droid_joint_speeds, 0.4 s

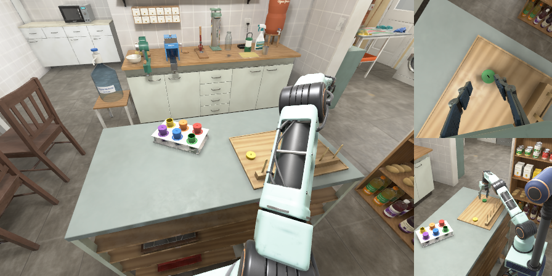R joints 32 61 -27 51 27 59 -11, 564 -497 78, 16 -16 -97, -69 -72 0, 62. Torso joints 380. Base. Camera 1 116 644, 72 -17 -67, -23 -97 0

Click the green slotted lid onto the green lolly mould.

[0.04, 0.07, -0.01, -0.08, 0.00, 0.00, 0.05, 0.55, 0.000, 0.000, 0.000, 0.000]
